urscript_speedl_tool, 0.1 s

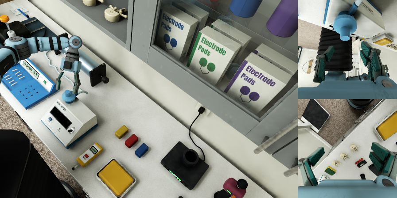R 39 831 39, 0 100 0, -5 0 100, 120. L -300 864 667, -14 70 -70, 98 0 -19, 75. Camera 1957, 10 80 59, 99 -13 0

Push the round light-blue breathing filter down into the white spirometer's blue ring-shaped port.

speedl(in_tool([0.000, 0.000, 0.000, 0.00, 0.00, 0.00]), a=5) # right
rq_move(0) # right
speedl(in_tool([-0.158, 0.110, -0.011, 0.00, 0.00, 0.00]), a=5) # left
rq_move(96) # left
